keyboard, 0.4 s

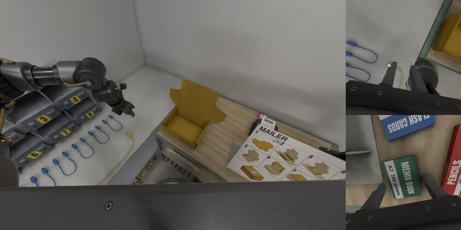R 779 676 126, -2 100 -5, 39 6 92, 86. L -236 509 373, 9 97 21, 91 0 -41, 32. Base. Head -1 54. Camera 715, 0 81 58, 100 0 0

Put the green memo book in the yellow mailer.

R> d1 f11 s1
